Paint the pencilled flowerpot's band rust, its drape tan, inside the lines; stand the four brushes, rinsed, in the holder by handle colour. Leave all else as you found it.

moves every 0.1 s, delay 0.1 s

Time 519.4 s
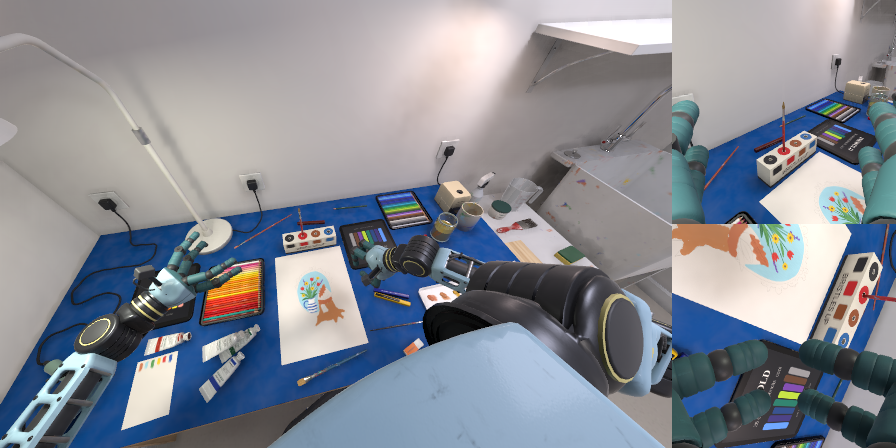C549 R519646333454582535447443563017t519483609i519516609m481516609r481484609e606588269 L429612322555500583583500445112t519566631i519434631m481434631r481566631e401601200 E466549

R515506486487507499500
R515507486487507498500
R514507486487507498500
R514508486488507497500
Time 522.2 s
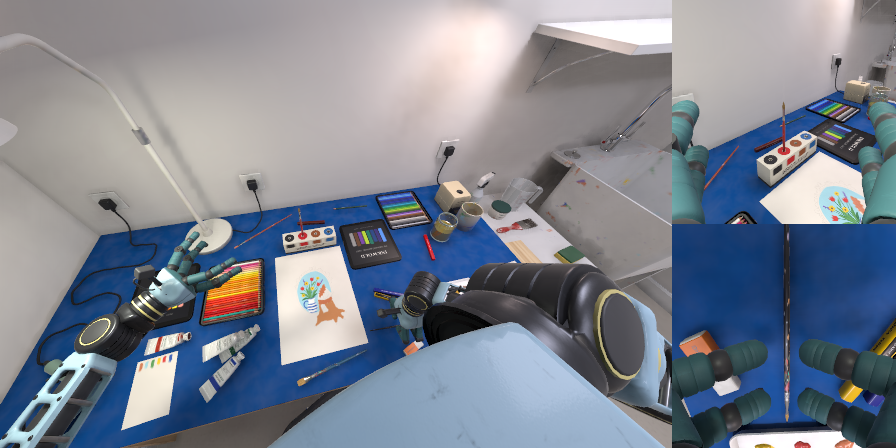C549 R549677304501600499484501599017t519483609i519516609m481516609r481484609e604591261 L429612322555500584584500445112t519566631i519434631m481434631r481566631e401601200 E466549

hold
hold
hold
hold
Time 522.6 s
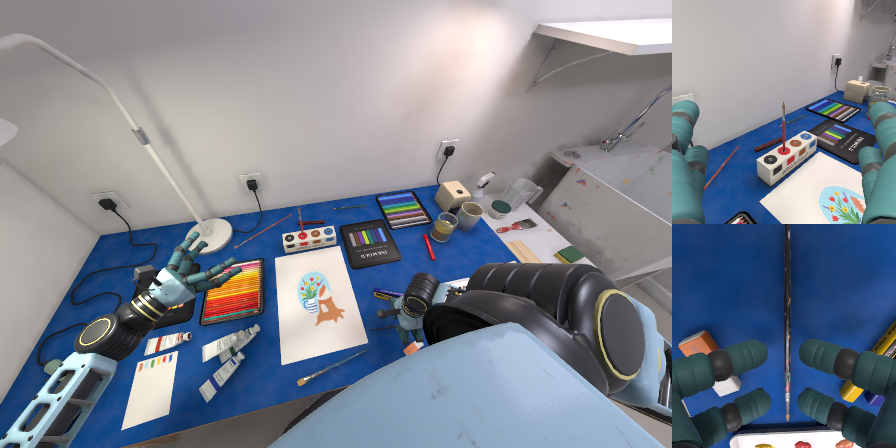C549 R549677304501600500484500599017t519483609i519516609m481516609r481484609e604591260 L429612322555500584584500445112t519566631i519434631m481434631r481566631e401601200 E466549

R500502500
R500504500
R500507500
R500509500
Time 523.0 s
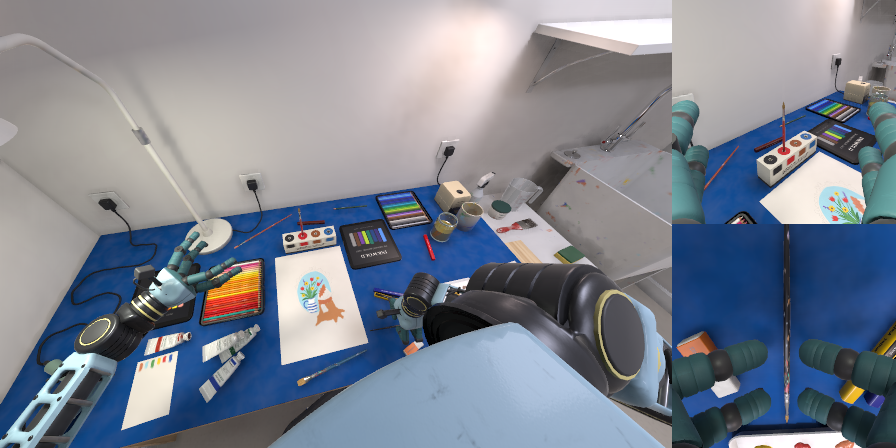C549 R549678304501600500484500599017t519483609i519516609m481516609r481484609e603591261 L429612322555500584584500445112t519566631i519434631m481434631r481566631e401601200 E466549

R500510500
R500511501
R500512500
R500511500
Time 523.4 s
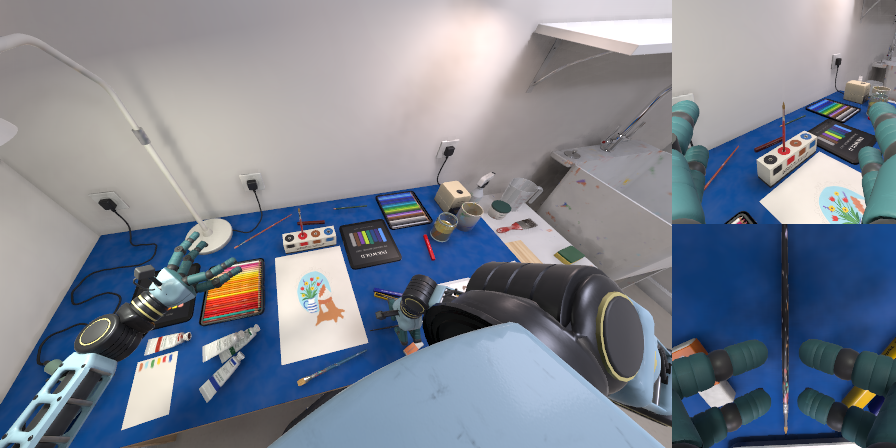C549 R549682304501600500484500599017t519483609i519516609m481516609r481484609e602593261 L429612322555500584584500445112t519566631i519434631m481434631r481566631e401601200 E466549

R500509499
R500506499
hold
R500502499
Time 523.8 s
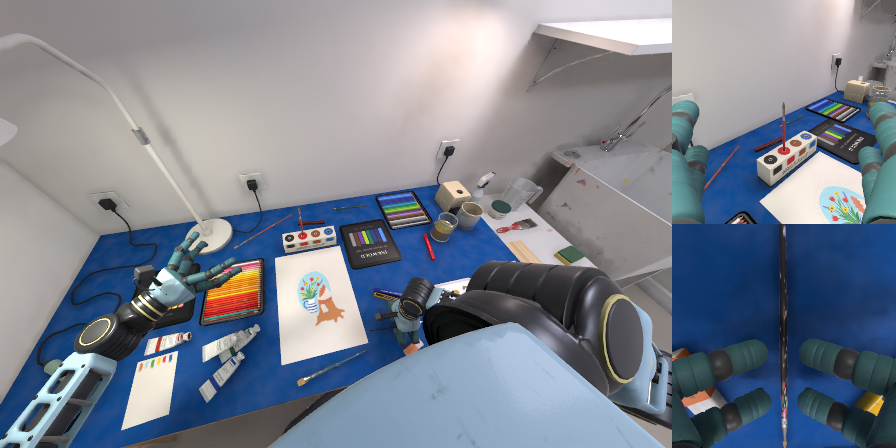C549 R549685305501600500484500599017t519483609i519516609m481516609r481484609e601595261 L429612322555500584584500445112t519566631i519434631m481434631r481566631e401601200 E466549

hold
hold
hold
hold
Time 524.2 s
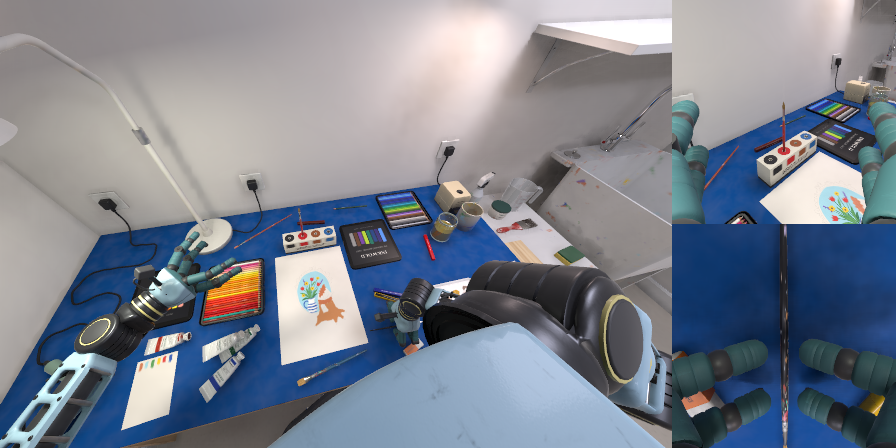C549 R549685304501600500484500599017t519483609i519516609m481516609r481484609e601595261 L429612322555500584584500445112t519566631i519434631m481434631r481566631e401601200 E466549

hold
R500500499
R500501499
hold
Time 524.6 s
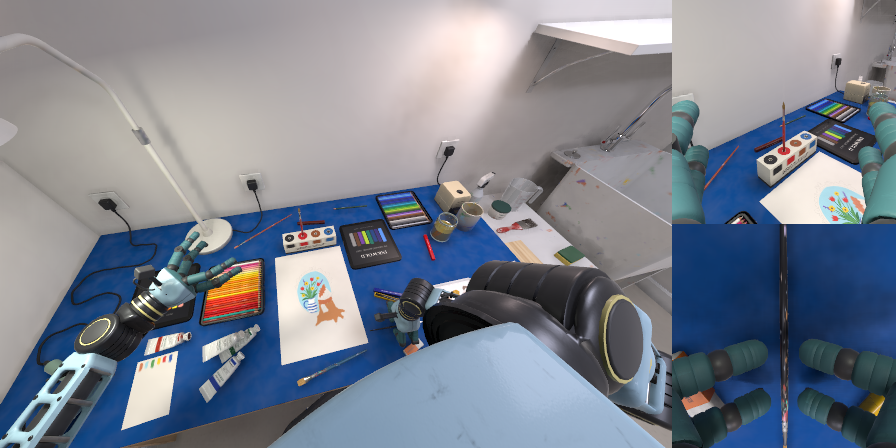C549 R549685304501600500484500599017t519483609i519516609m481516609r481484609e601595261 L429612322555500584584500445112t519566631i519434631m481434631r481566631e401601200 E466549

R501501500
R501501500
hold
R500501499
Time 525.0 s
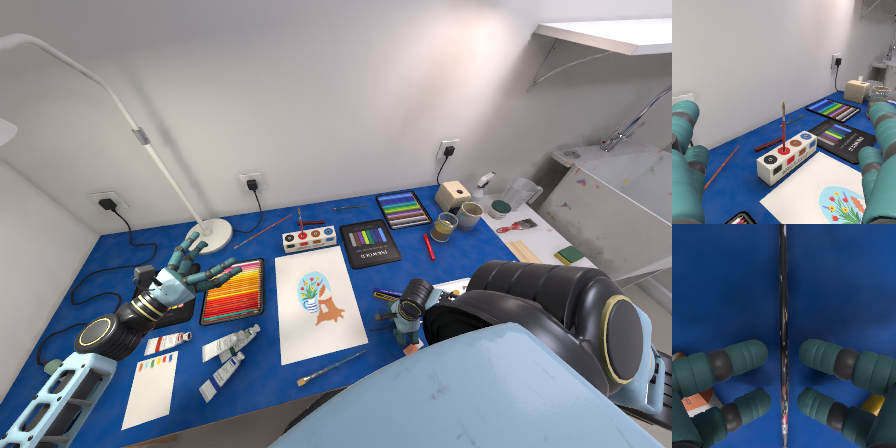C549 R549686305501600500484500599017t519483609i519516609m481516609r481484609e601595261 L429612322555500584584500445112t519566631i519434631m481434631r481566631e401601200 E466549

hold
R500501499
hold
hold
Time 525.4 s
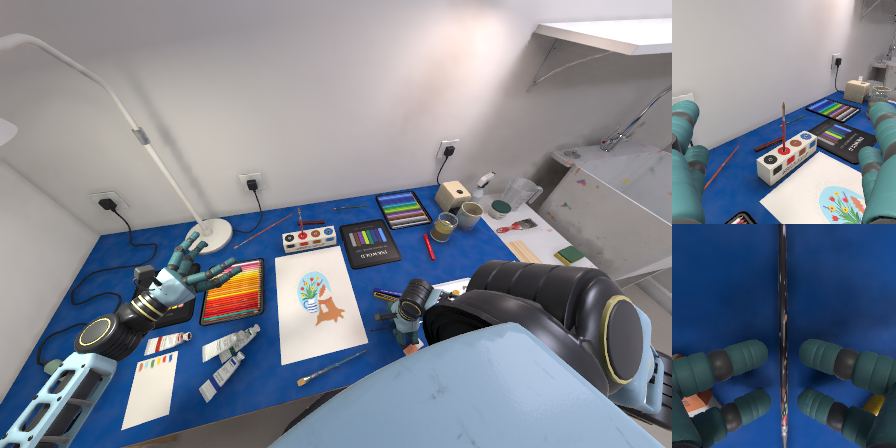C549 R549686305501600500484500599017t519483609i519516609m481516609r481484609e601595261 L429612322555500584584500445112t519566631i519434631m481434631r481566631e401601200 E466549

hold
hold
hold
R500500499
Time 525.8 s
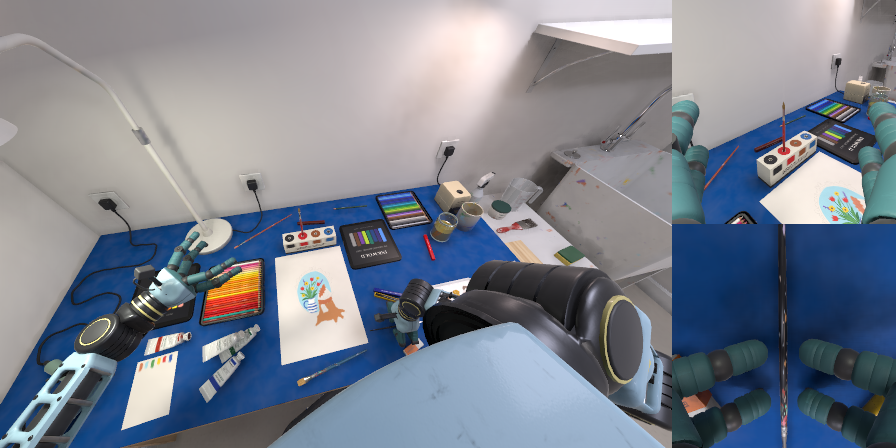C549 R549686305501600500484500599017t519483609i519516609m481516609r481484609e601595261 L429612322555500584584500445112t519566631i519434631m481434631r481566631e401601200 E466549

R500501499
hold
R501501499
R501501499
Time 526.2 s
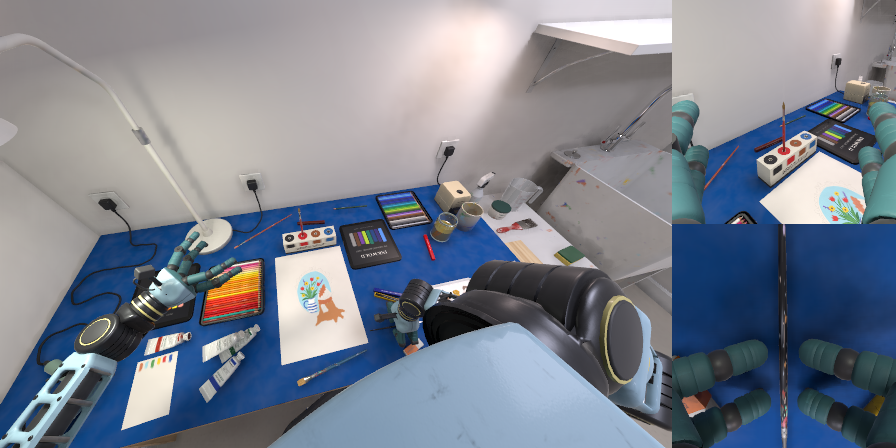C549 R549687305501600500484500599017t519483609i519516609m481516609r481484609e600595261 L429612322555500584584500445112t519566631i519434631m481434631r481566631e401601200 E466549

hold
R500501499
R500501499
Rt500505500i500495500m500495500r500505500
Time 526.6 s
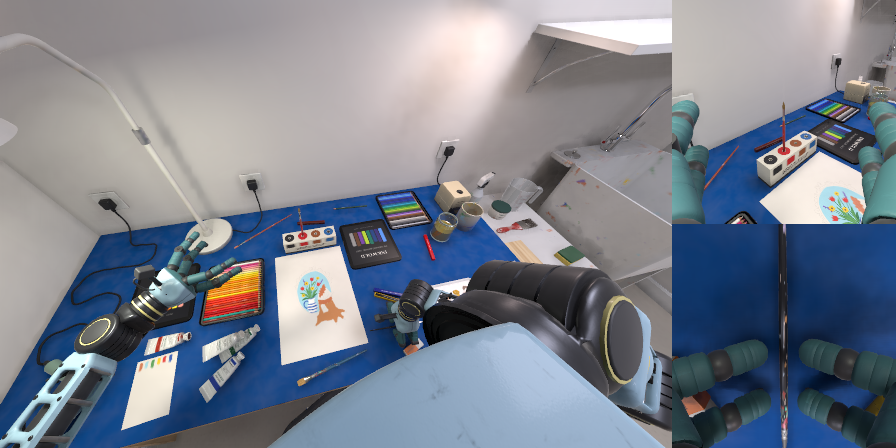C549 R549687305501600500484500599017t519483609i519516609m481516609r481484609e600596261 L429612322555500584584500445112t519566631i519434631m481434631r481566631e401601200 E466549

hold
Rt500505500i500495500m500495500r500505500
Rt500505500i500495500m500495500r500505500
Rt500505500i500495500m500495500r500505500
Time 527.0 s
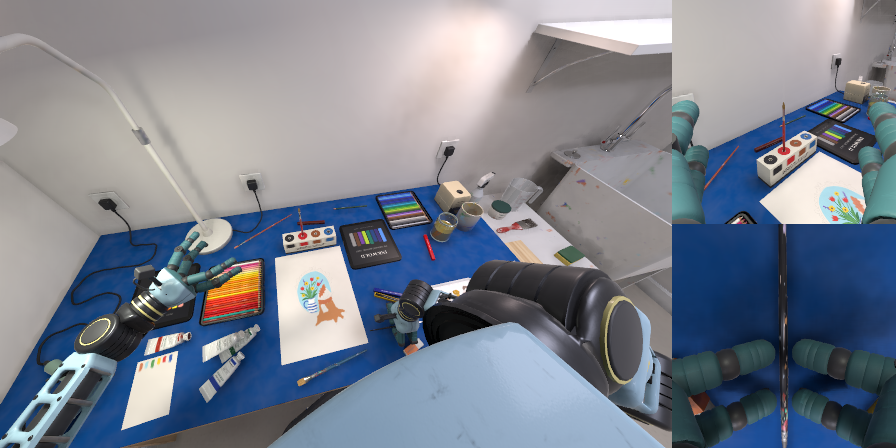C549 R549687305501600500484500599007t519488609i519512609m481512609r481488609e600596261 L429612322555500584584500445112t519566631i519434631m481434631r481566631e401601200 E466549

Rt500505500i500495500m500495500r500505500
R500500499t500505500i500495500m500495500r500505500
Rt500500499i500499499m500499499r500501499
R500501499t500501498i500497497m500497497r500503497
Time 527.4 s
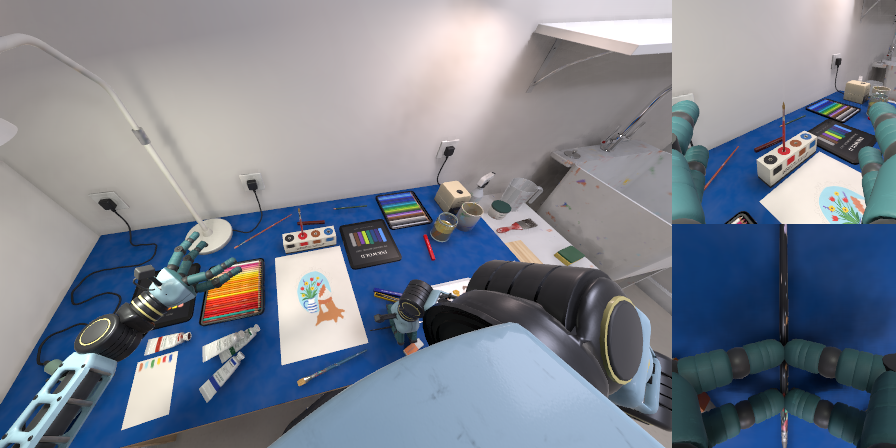C549 R549687305501600500484500599000t519494609i519507610m481507610r481493609e600596261 L429612322555500584584500445112t519566631i519434631m481434631r481566631e401601200 E466549

hold
Rt500502499i500496498m500496498r500503498
Ri500497499m500497499
hold
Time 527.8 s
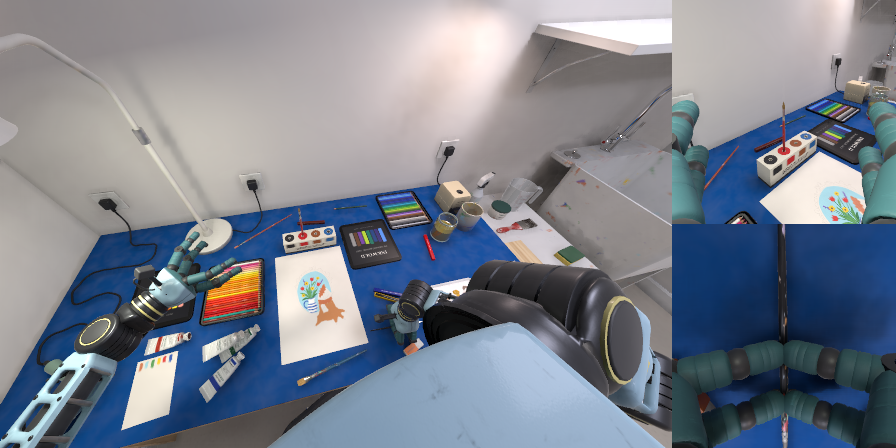C549 R549687305501600500484500599000t519494608i519506608m481506608r481494608e600596261 L429612322555500584584500445112t519566631i519434631m481434631r481566631e401601200 E466549

hold
R501500499499500501500t500502499
R501498499
R501496499
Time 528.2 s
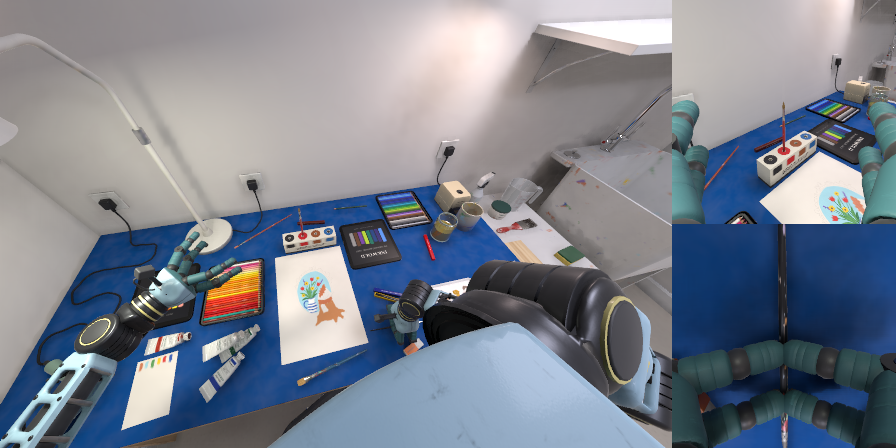C549 R549687305501600499484501599000t519494608i519506609m481506608r481494608e600596262 L429612323555500584584499445112t519566631i519434631m481434631r481566631e401601200 E466549

R501494499
R501492500
R501491500
R501490500
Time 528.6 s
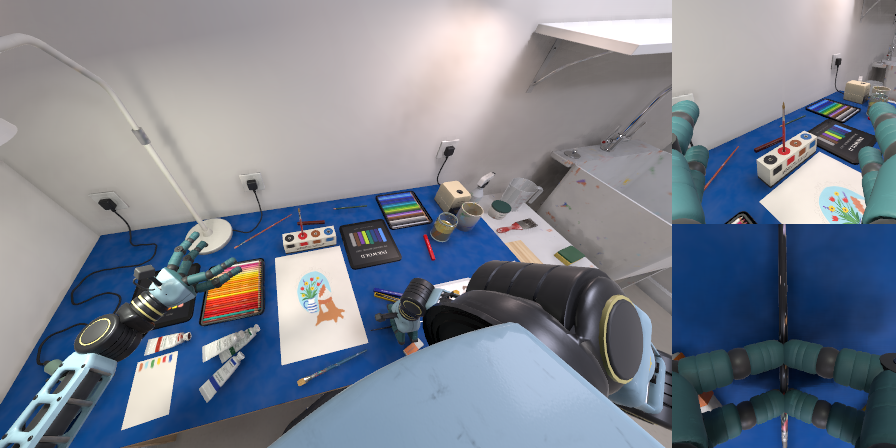C549 R549685304500600499484501599000t519494608i519506609m481506609r481494608e601594261 L429612322555500583583500445112t519566631i519434631m481434631r481566631e401601200 E466549

R500490500
R500490499
R500491499
R500494499
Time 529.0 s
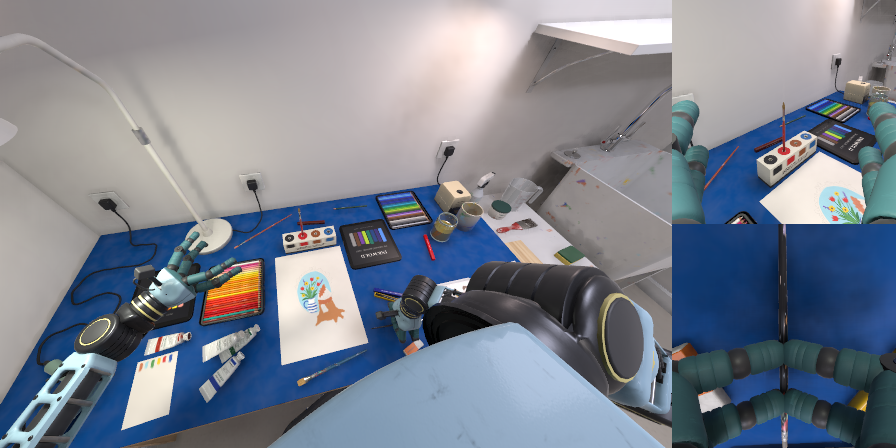C549 R549682305500600499484501599000t519494608i519506609m481506609r481494608e602593261 L429612322555500583583500445112t519566631i519434631m481434631r481566631e401601200 E466549

hold
hold
hold
hold
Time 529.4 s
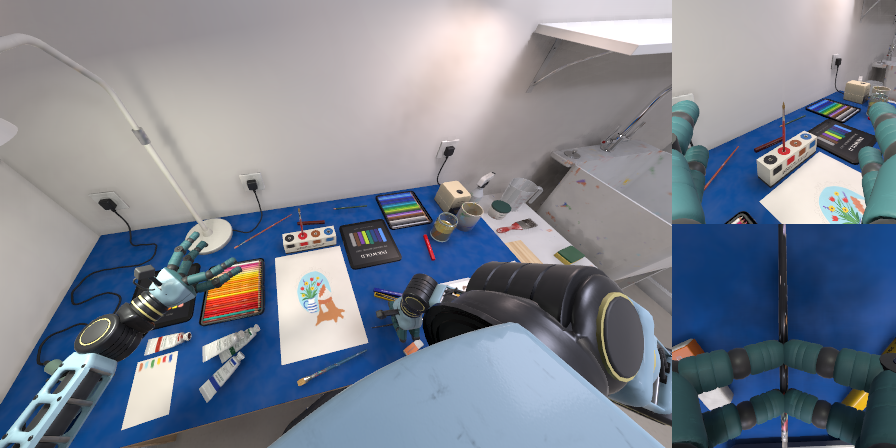C549 R549681305500600499484501599000t519494608i519506609m481506609r481494608e603593261 L429612322555500583583500445112t519566631i519434631m481434631r481566631e401601200 E466549

hold
hold
R500500499
hold
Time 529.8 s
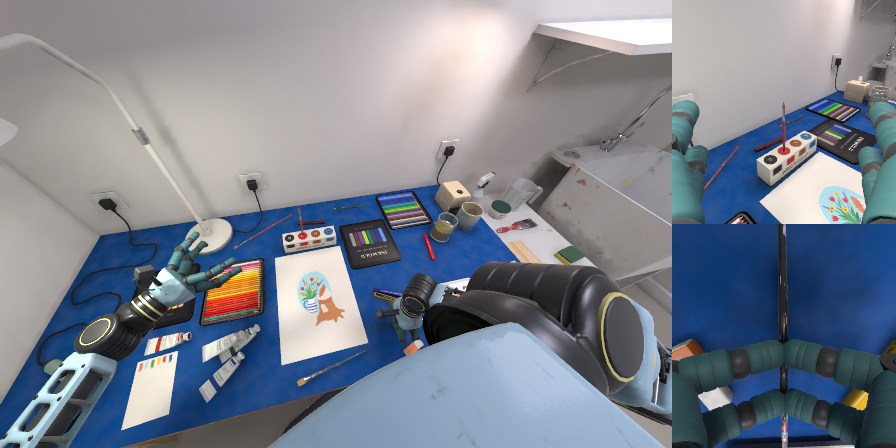C549 R549681305500600499484501599000t519494608i519506609m481506609r481494608e603593261 L429612322555500584584500445112t519566631i519434631m481434631r481566631e401601200 E466549

hold
R500500500500501500500
R500500502500502500500
R501499504500504500500
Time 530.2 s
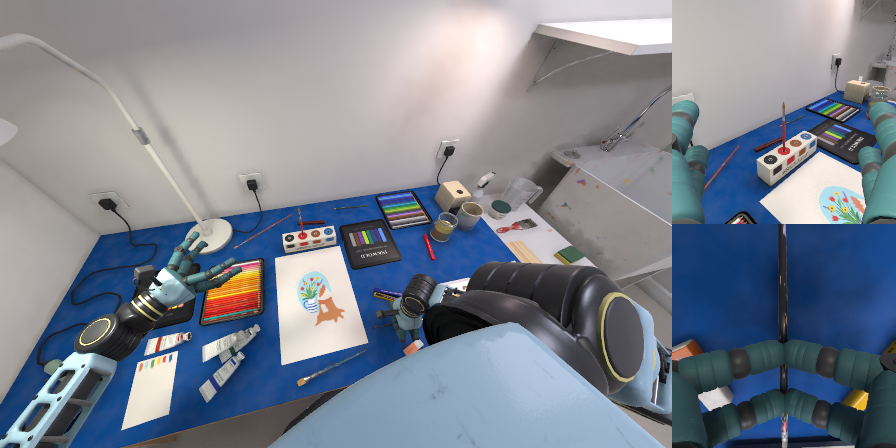C549 R549681305500600499484501599000t519494608i519506609m481506609r481494608e602593261 L429612322555500584584500445112t519566631i519434631m481434631r481566631e401601200 E466549

R503498507500506500500
R504498509500508500500
R505498512500510500500
R505498513501510500500
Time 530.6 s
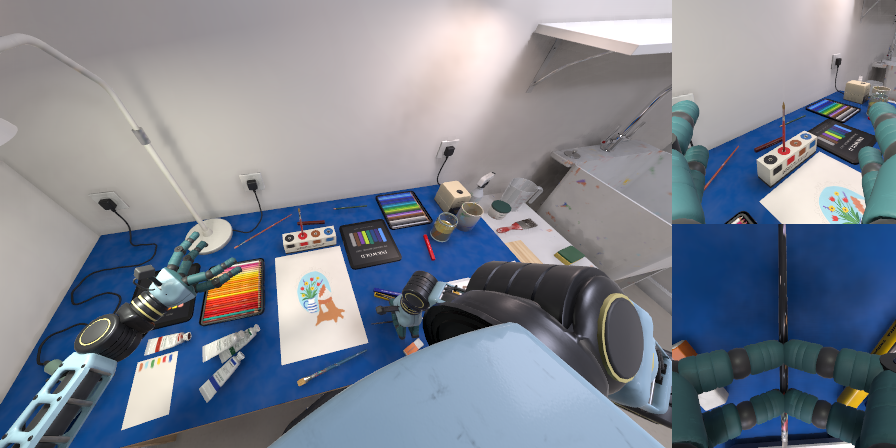C549 R550681307500600499491501600000t519494608i519506609m481506609r481494608e602594261 L429612322555500584584500445112t519566631i519434631m481434631r481566631e401601200 E466549

R505498513501510500500
R506499514501510500500
R506499514500511500500
R505499514500511500500
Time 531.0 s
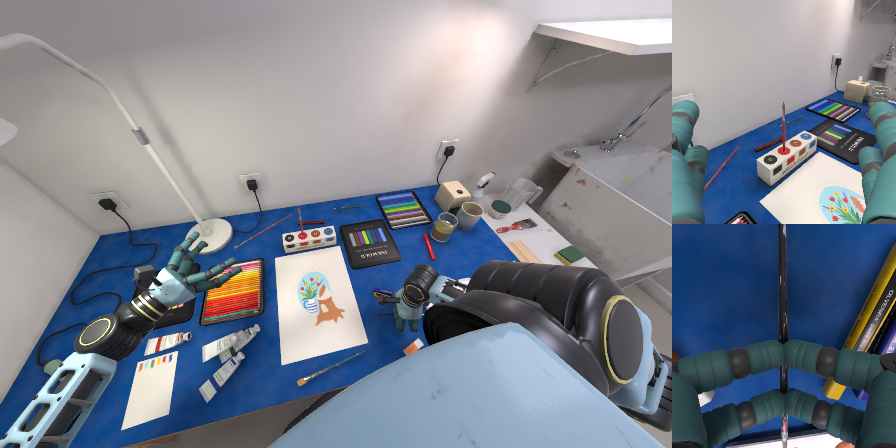C549 R552681312500600499503501600000t519494608i519506609m481506609r481494608e600596262 L429612322555500584584500445112t519566631i519434631m481434631r481566631e401601200 E466549

R505499514500511499500
R504499515500510499500
R504499515500510500500
R505499515500510500500
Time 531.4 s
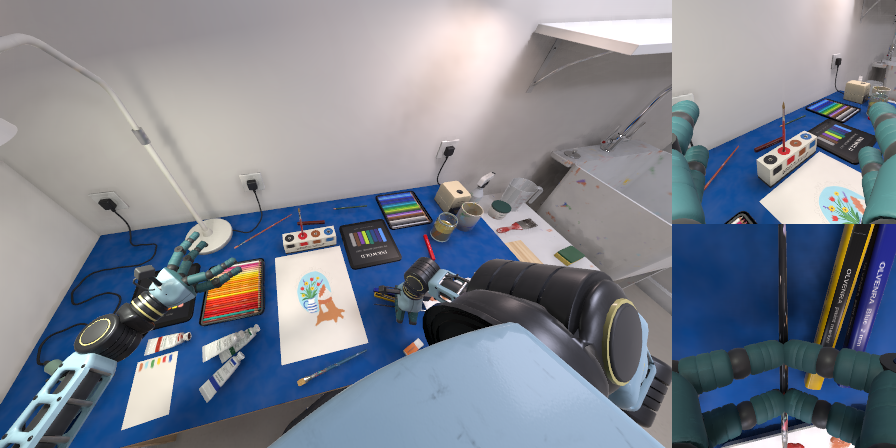C549 R553681317501600499516501599000t519494608i519506609m481506609r481494608e598598263 L429612322555500584584500445112t519566631i519434631m481434631r481566631e401601200 E466549

R505499514501511500500
R505499514501510500500i500497497m500497497r500502499
R505499514501510500500
R506500514500510500500
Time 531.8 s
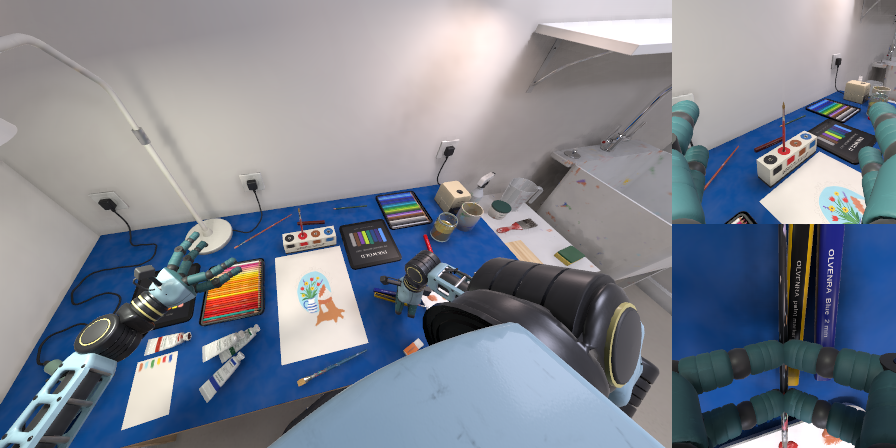C549 R555680323500600499528501596000t519494608i519506609m481506608r481494608e597600264 L429612322555500584584500445112t519566631i519434631m481434631r481566631e401601200 E466549

R507501514500511500500
R507501515500511500500
R507500516500511500500
R506499516500511499500
